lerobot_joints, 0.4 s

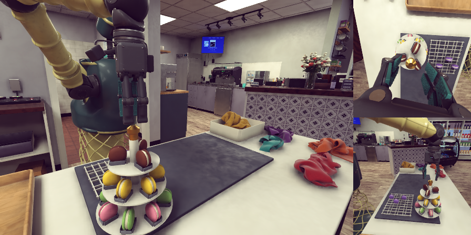R joints 139 30 26 78 139 74 130, 850 -354 1092, 0 0 -100, -92 39 0, 60. Torso joints 556. Camera 1191 -568 1180, -66 71 -24, 73 68 2
{"j1.pos": 139.3, "j2.pos": 30.0, "j3.pos": 26.5, "j4.pos": 78.5, "j5.pos": 139.3, "j6.pos": 74.1, "j7.pos": 129.5, "grip.pos": 53, "t1.pos": 556.0}

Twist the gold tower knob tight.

{"j1.pos": 148.7, "j2.pos": 32.6, "j3.pos": 25.0, "j4.pos": 88.9, "j5.pos": 138.8, "j6.pos": 75.0, "j7.pos": 133.7, "grip.pos": 53, "t1.pos": 555.9}
